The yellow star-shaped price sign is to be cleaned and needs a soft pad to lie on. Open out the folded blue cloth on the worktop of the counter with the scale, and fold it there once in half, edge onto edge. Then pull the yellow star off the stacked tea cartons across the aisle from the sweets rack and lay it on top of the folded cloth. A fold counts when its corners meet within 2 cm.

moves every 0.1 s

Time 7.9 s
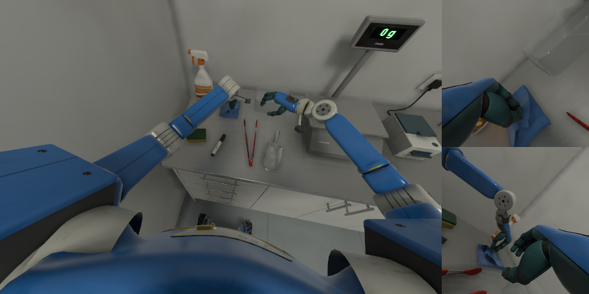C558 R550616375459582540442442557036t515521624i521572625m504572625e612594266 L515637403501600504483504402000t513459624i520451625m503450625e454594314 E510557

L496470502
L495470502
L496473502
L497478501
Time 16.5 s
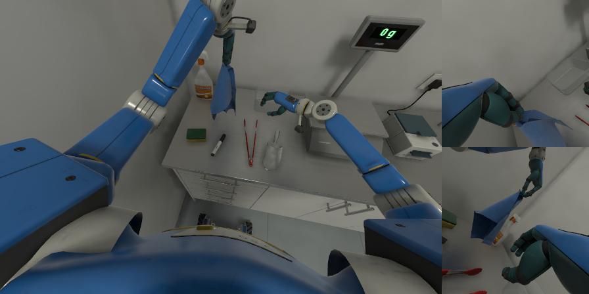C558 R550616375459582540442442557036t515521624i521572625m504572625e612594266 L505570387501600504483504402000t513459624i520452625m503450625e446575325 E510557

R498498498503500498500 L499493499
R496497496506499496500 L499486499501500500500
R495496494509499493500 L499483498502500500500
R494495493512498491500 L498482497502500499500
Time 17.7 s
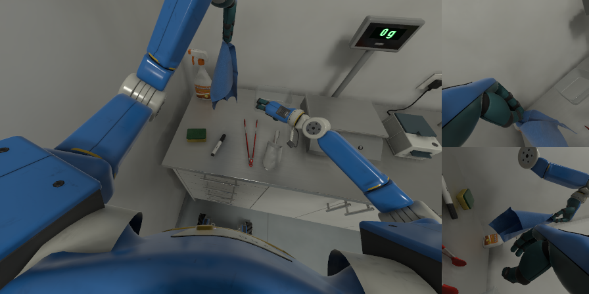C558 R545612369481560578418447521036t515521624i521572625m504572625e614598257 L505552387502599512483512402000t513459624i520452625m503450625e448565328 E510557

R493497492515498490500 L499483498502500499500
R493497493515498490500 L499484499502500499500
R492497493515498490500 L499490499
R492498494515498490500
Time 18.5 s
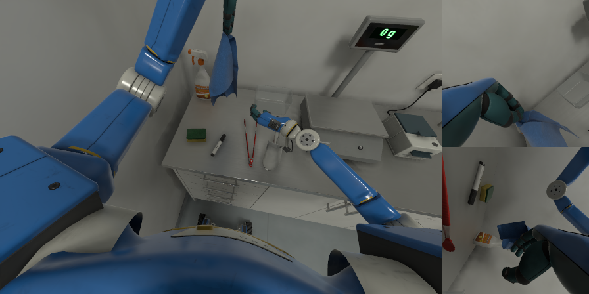C558 R540610366488526596405470496036t515521624i521572625m504572625e610605250 L505547388503599514483514402000t513459624i520452625m503450625e449562329 E510557

R489498496515498490500
R485498496515498490500
R480498498515498489500
R476499501515498489500
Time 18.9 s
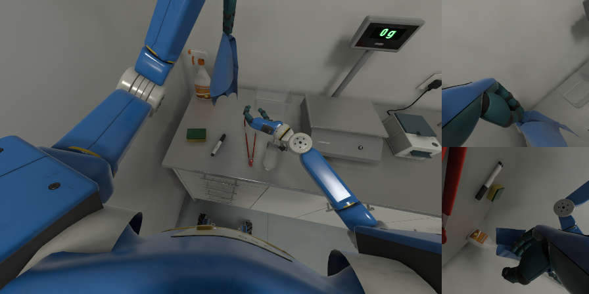C558 R533609365488506599402486488036t515521624i521572625m504572625e600614248 L505547388503599514483514402000t513459624i520452625m503450625e449562329 E510557

R475500503515498490500
R474501504515498490500
R475500505514498490500
R476498506514498491500
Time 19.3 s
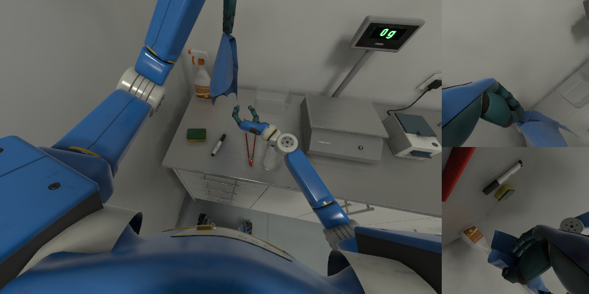C558 R523609368484487598401503484036t515521624i521572625m504572625e588621249 L505547388503599514483514402000t513459624i520452625m503450625e449562329 E510557

R485496506511498493500e443519499
R495499504505499496500e440519494
R500503500e468509495
hold
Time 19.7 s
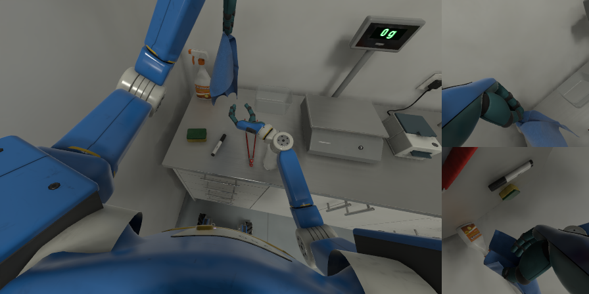C558 R520609369482481596402509483036t515521624i521572625m504572625e570627247 L505547388503599514483514402000t513459624i520452625m503450625e449562329 E510557

hold
hold
hold
hold
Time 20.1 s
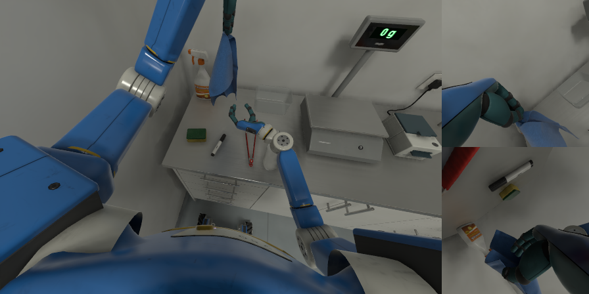C558 R520609369482481596402509483036t515521624i521572625m504572625e569627247 L505547388503599514483514402000t513459624i520452625m503450625e449562329 E510557

L500498498
hold
hold
R500499499
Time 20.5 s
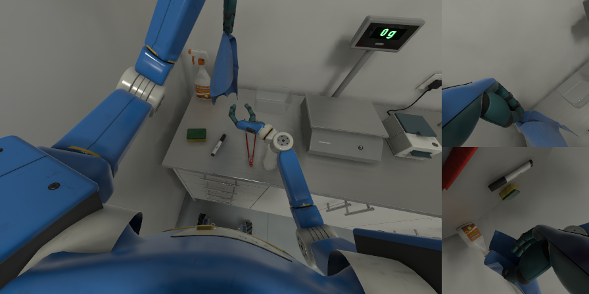C558 R520609369482481596402509483036t515521624i521572625m504572625e569626247 L505547387503599514483514402000t513459624i520452625m503450625e449562329 E510557

hold
hold
hold
hold
hold
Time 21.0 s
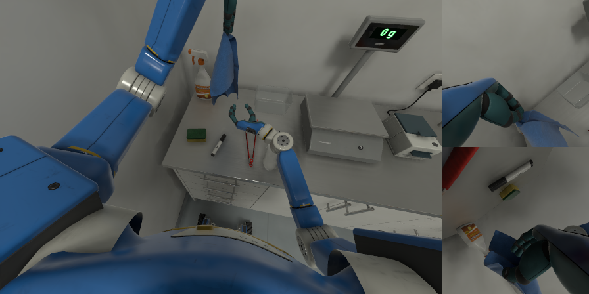C558 R520609369482481596402509483036t515521624i521572625m504572625e569627247 L505547387503599514483514402000t513459624i520452625m503450625e449562329 E510557

hold
hold
hold
hold
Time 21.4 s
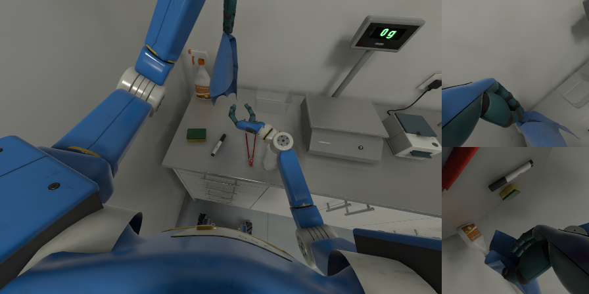C558 R520609369482481596402509483036t515521624i521572625m504572625e569627247 L505547387503599514483514402000t513459624i520452625m503450625e449562329 E510557

hold
hold
hold
hold
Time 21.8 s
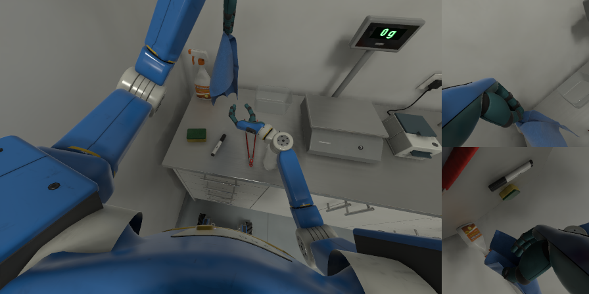C558 R520609369482481596402509483036t515521624i521572625m504572625e569627247 L505547387503599514483514402000t513459624i520452625m503450625e449562329 E510557

R498496506498501502500e506496509
R496494513495502503500e512493517
R495493517494502504500e515490523
R494493519494502505500e514489524
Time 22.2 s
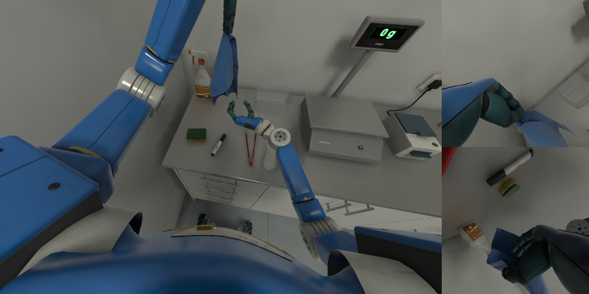C558 R519608374485485598401504485036t515521624i521572625m504572625e573624253 L505547387503599514483514402000t513459624i520452625m503450625e449562329 E510557

R495493520495502504500
R496495519
R497496517
R497496515
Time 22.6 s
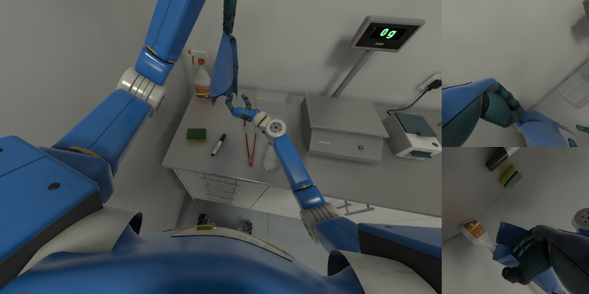C558 R517606383487489599401500487036t515521624i521572625m504572625e574621262 L505547387503599514483514402000t513459624i520452625m503450625e449562329 E510557

R498497508
hold
R500498499
hold
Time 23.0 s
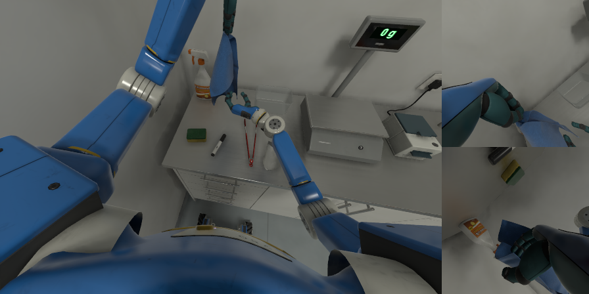C558 R517606385487489599401500487036t515521624i521572625m504572625e573620264 L505547387503599514483514402000t513459624i520452625m503450625e449562329 E510557

hold
Rt500505500i500496500m500495500
hold
Ri500496500m500495500
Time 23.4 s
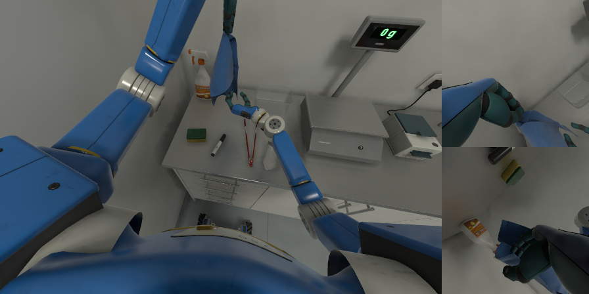C558 R517606385487489599401500487028t515525624i521568625m504568625e573620264 L505547387503599514483514402000t513459624i520452625m503450625e449562329 E510557

Rt500504500i500496500m500495500
Ri500496500m500495500
Rt500503500i500496500m500495500
Rt500504500i500495500m500495500
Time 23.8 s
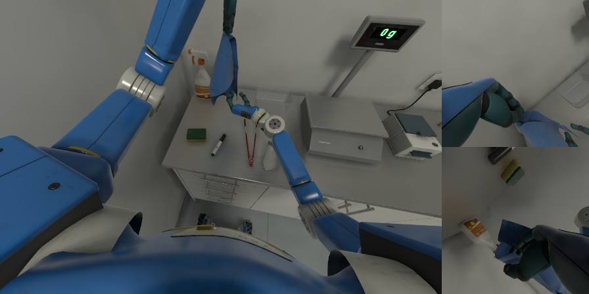C558 R517606385487489599401500487019t515529624i521564625m504562625e573620264 L505547387503599514483514402000t513459624i520452625m503450625e449562329 E510557

Rt500504500i500495500m500495500
Rt500504500i500495500m500495500
Rt500504500i500495500m500495500
Rt500504500i500495500m500495500
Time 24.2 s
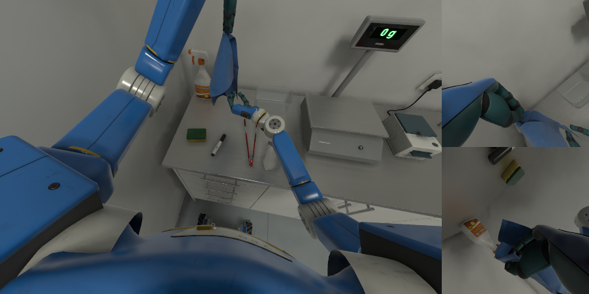C558 R517606385487489599401500487008t516534624i521558625m504556625e573620264 L505547387503599514483514402000t513459624i520452625m503450625e449562329 E510557

Rt500504500i500495500m500495500
Rt500504500i500495500m500495500
Rt499504500i500495500
Rt499504500i500494499m500494500
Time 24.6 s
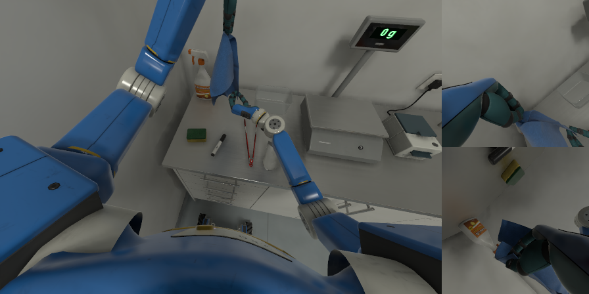C558 R517606385487489599401500487000t515538624i521552626m504551626e573620264 L505547387503599514483514402000t513459624i520452625m503450625e449562329 E510557

Rt500504500i500494499
Rt500506500
Rt500507499
Rt501509497i499495498m500497498
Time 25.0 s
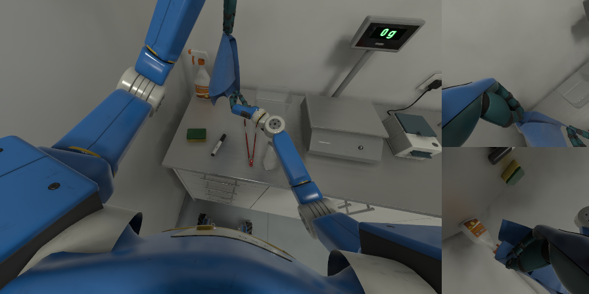C558 R517606385487489599401500487000t515538626i522550626m504548626e573620264 L505547387503599514483514402000t513459624i520452625m503450625e449562329 E510557

Rt502515495i499491497m500495497
Rt502520492i498487495m501493496
hold
hold
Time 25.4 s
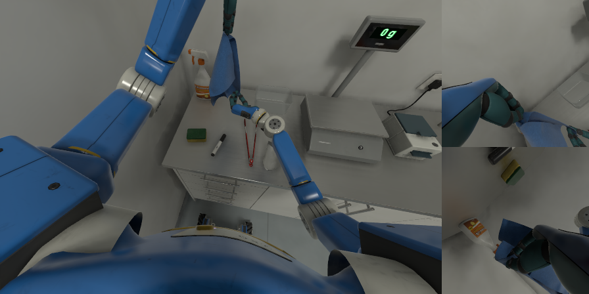C558 R517606385487489599401500487000t514538625i520549625m505547626e573620264 L505547387503599514483514402000t513458624i520452625m503450625e449562329 E510557

hold
hold
hold
hold
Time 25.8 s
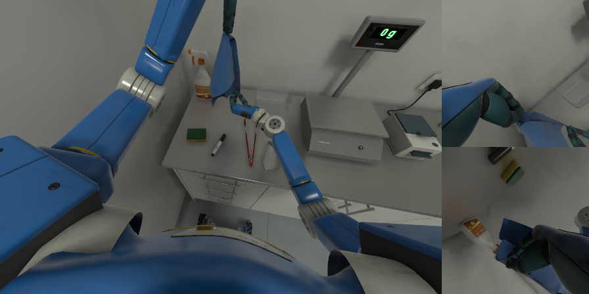C558 R517606385487489599401500487000t514538625i520549625m505547626e573620264 L505547387503599514483514402000t513458624i520452625m503450625e449562329 E510557

hold
hold
hold
hold
hold
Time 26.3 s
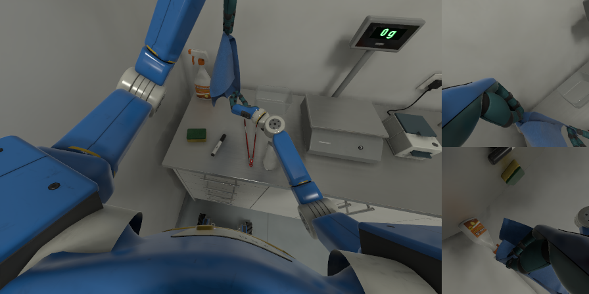C558 R517606385487489599401500487000t514538625i520549625m505547626e573620264 L505547387503599514483514402000t513458624i520452625m503450625e449562329 E510557

E488496
E463487
E429474
E397463
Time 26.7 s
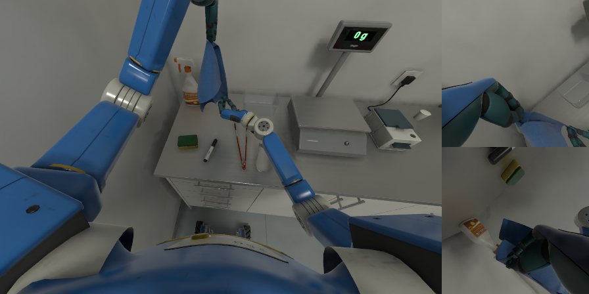C555 R497607386474489596403500474000t514538625i520549625m505547626e568621272 L485548386501599514496514401000t513458624i520452625m503450625e437562321 E502555

E377455
E373454
E386459
E413469
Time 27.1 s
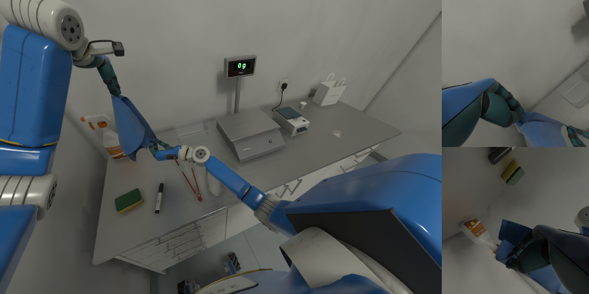C544 R421610361430489570429500429000t514538625i520549625m505547626e539624299 L410551356494599512546514412000t513458624i520452625m503450625e401566275 E472544

E449482
hold
hold
hold
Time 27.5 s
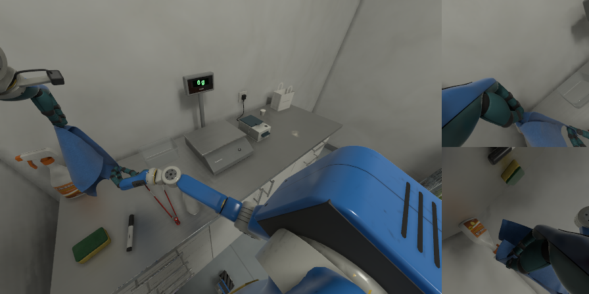C541 R399612345418489557443500418000t514538625i520549625m505547626e526626304 L390552337492599511561514422000t513458624i520452625m503450625e394567257 E462540

hold
hold
hold
hold
hold
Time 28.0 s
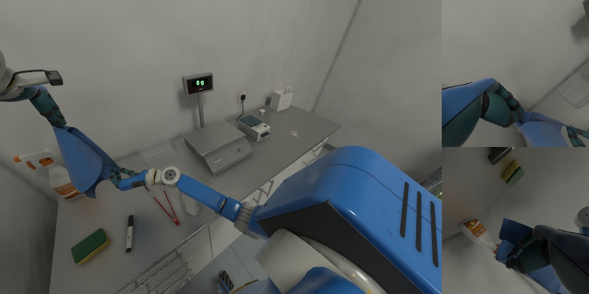C541 R399612344418489557443500418000t514538625i520549625m505547626e526626304 L389553337492599511561514422000t513458624i520452625m503450625e394567256 E462540

hold
hold
hold
R505496500497501498500 L502499497
R511493500494502496500 L503501496500500501500
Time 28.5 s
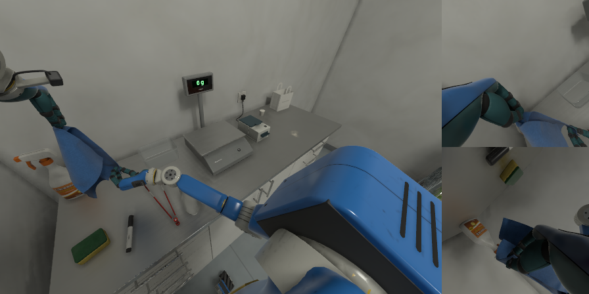C541 R400611345419493558442499418000t514538625i520549625m505547626e527625305 L390553337492599511561514422000t513458624i520452625m503450625e395568256 E462540

R517488500490503494500 L504502495501500501500
R521485501487503493500 L505502494501500501500
R523483501485504492500 L505504492501500501500
R524483502484504492500 L506505491502500501500
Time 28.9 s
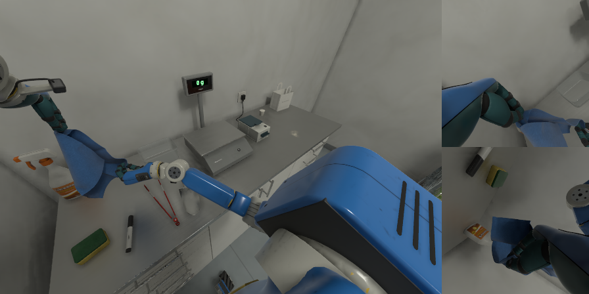C541 R409606345422513561437490423000t514538625i520549625m505547626e533625308 L391555334490599513560516422000t513458624i520452625m503450625e394570254 E462540

R524484502484505491500 L506506490502500501500
R523484502484505491500 L506507489502500502500e496510491
R523484502484505491500 L507508488502500502500
R522483501484504492500 L508509487502500502500
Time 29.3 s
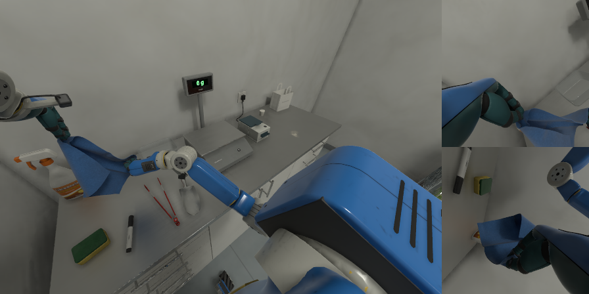C540 R419601347430537561431482430000t514538625i520549625m505547626e534625307 L394559330487598516560521423000t513458624i520452625m503450625e392576251 E462540

R522482500484504492500 L509509487502500502500
R522482499484505491500 L509509487502500501500
R520483498485505491500 L508509487502500501500
R517484498485504491500 L508509488503500502500
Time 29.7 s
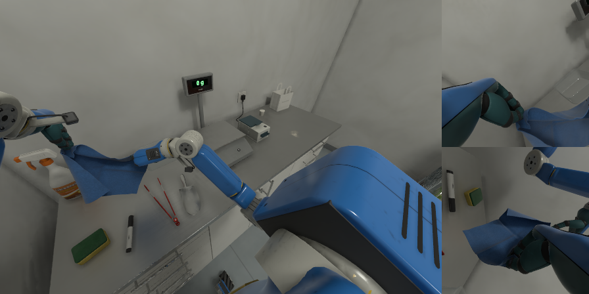C541 R428595346440559554424476440000t514538625i520549625m505547626e532623311 L397563325485597520559525424000t513458624i520452625m503450625e392582247 E462540

R515484497484504491500e488490514 L508509487503500502500
R514484496484504491500 L509509487502500502500
R513484495485504491500 L508509487502500502500
R513483495485505491500 L508509487502500502500
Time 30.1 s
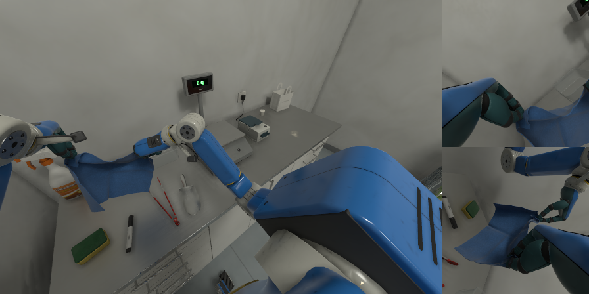C541 R434590345452577541417474451000t515538625i520549625m505547626e528618317 L400567321482595523559530425000t513458624i520452625m503450625e392587243 E462540

R513484494485505492500 L508509487502500502500
R513484494484504492500 L509508488502500502500
R513484494484504491500 L508508488502500501500
R512483494485504491500 L507507489502500501500
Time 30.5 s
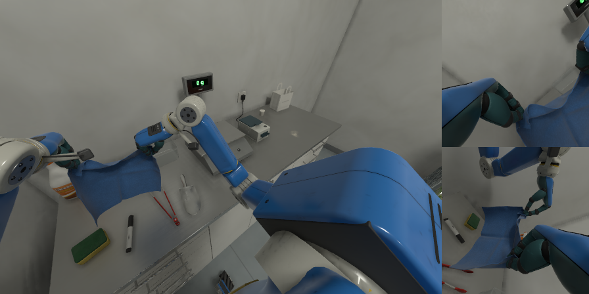C541 R440584342465590525411475463000t515538625i520549625m505547626e523611323 L403571316479594527558534426000t513458624i520452625m503450625e392592238 E462540

R512483493485504491500e491482515 L507506490502500501500
R512484493484504491500e498480518 L506506491502500501500
R513485494485504491500e504479519 L505505492501500501500
R512486495486504492500e506480518 L504503494501500501500
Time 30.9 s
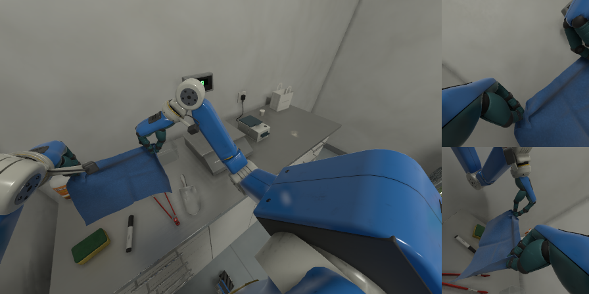C540 R446578339478597505406480473000t515538625i520549625m505547626e522603331 L406574313478593529557536426000t513458624i520452625m503450625e392596235 E462540

R509488495489503494500e506484514 L504502496
R507491496492502496500e505489509 L503501496
R504495497496501498500e502494504 L501500497500500501500
hold
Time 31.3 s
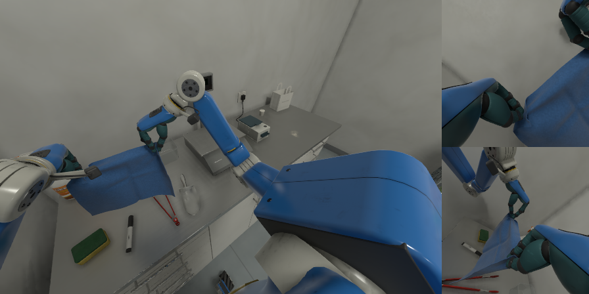C541 R448575337483598496404483478000t515538625i520549625m505547626e524598335 L406575312477593529557537427000t513458623i520452624m503450625e392597234 E462540

R500499499
hold
hold
hold
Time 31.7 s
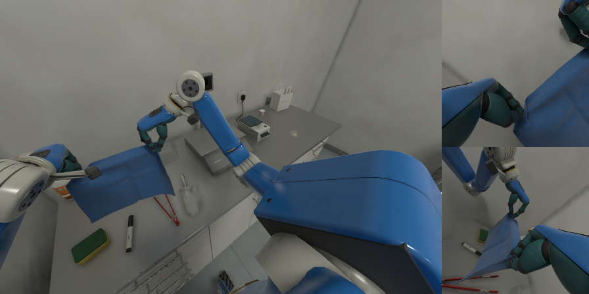C541 R448575338483598496404483478000t515538625i520549625m505547626e524598335 L406575312477593529557537427000t513458623i520452624m503450625e392597234 E462540

hold
hold
E497499
E479497
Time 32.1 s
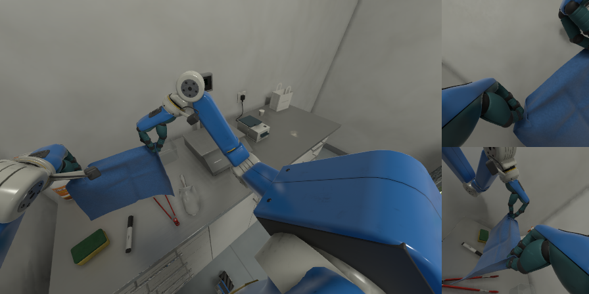C540 R447576337483598496404483477000t515538625i520549625m505547626e523598335 L405575311477593529557537427000t513458623i520452624m503450625e392597233 E462540

E449494
E415490
E388488
E377486
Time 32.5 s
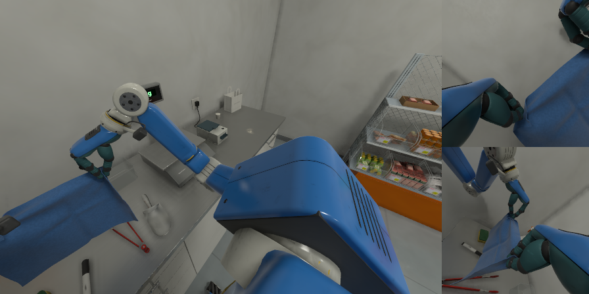C538 R413576311486598490419483445000t515538625i520549625m505547626e484599336 L383576272468593519579537452000t513458623i520452624m503450625e398598194 E441538

E383487
E407489
E442493
hold
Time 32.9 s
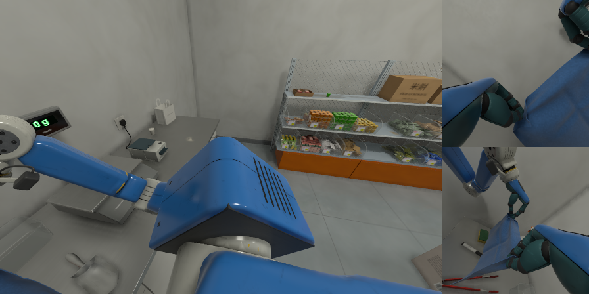C535 R388577272490598486445483418000t515538625i520549625m505547626e445600322 L375577225463593506592537485000t513458623i520452624m503450625e418599158 E419535

hold
hold
hold
hold
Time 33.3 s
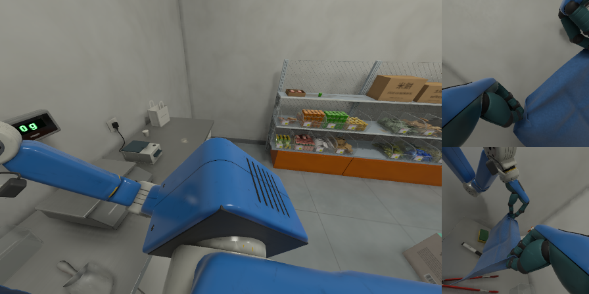C535 R387577270490598485447483417000t515538625i520549625m505547626e443600321 L375577222463593505592537487000t513458623i520452624m503450625e419599156 E418535

hold
hold
hold
B500498500
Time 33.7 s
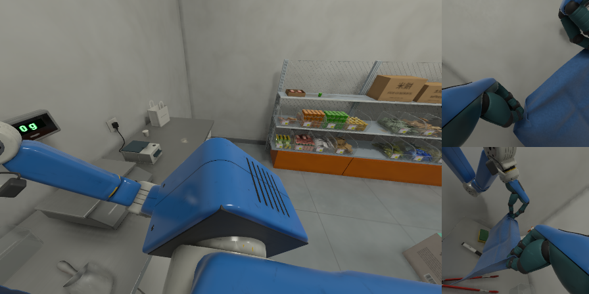C535 R387577270490598486447483417000t515538625i520549625m505547626e443600321 L375577222463593505592537487000t513458623i520452624m503450625e419599156 E418535

B500495500
B499491500
B499487500
B499483500
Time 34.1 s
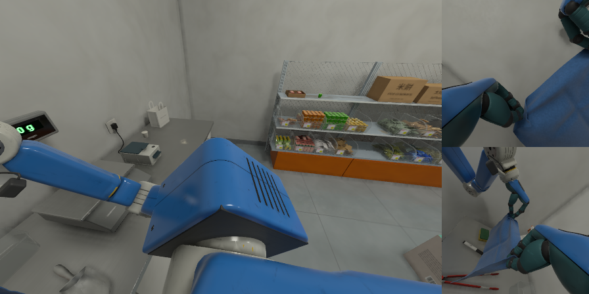C535 R387577270491599486447483417000t515538625i520549625m505547626e443600321 L375577223463593505592537487000t513458623i520452624m503450625e419599157 E418535

B498479500
B498475500
B498472500
B498468500
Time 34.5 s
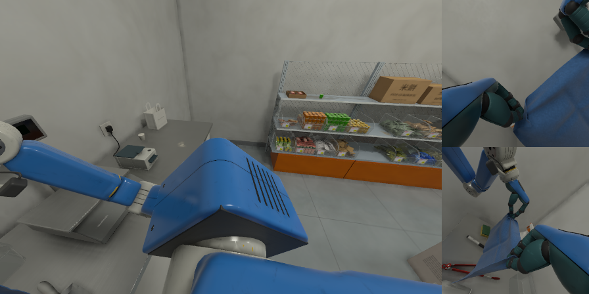C535 R387577270490599486447483417000t515538625i520549625m505547626e443600320 L375577223463593505592537487000t513458623i520452624m503450625e419599156 E418535

B497465500
B497461500
B496458500
B496455500
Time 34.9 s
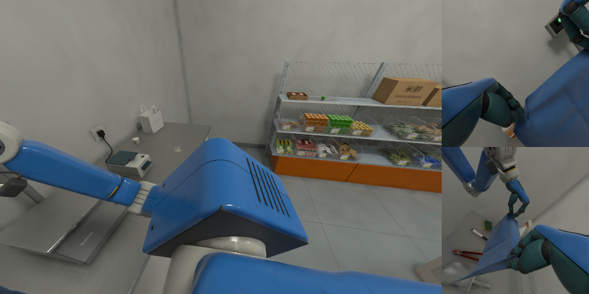C535 R387578270491599486447483417000t515538625i520549625m505547626e443600319 L375577223463593505592537487000t513458623i520452624m503450625e419599155 E418535

B496451500
B497449500
B496445500
B495443500
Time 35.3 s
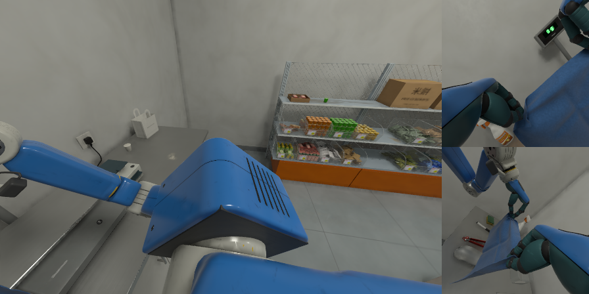C535 R387578270491599486447483417000t515538625i520549625m505547626e443600319 L375577223463593505592537487000t513458623i520452624m503450625e419599154 E418535

B495440500
B495437500
B495436500
B495434500
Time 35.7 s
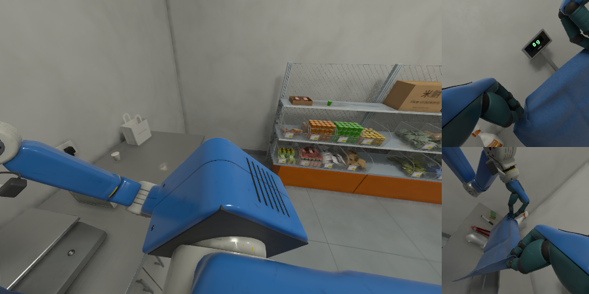C535 R387577270490598486447483417000t515538625i520549625m505547626e443600318 L375577223463593505592537487000t513458623i520452624m503450625e418599153 E418535

B495431500
B495430500
B494429500
B494427500
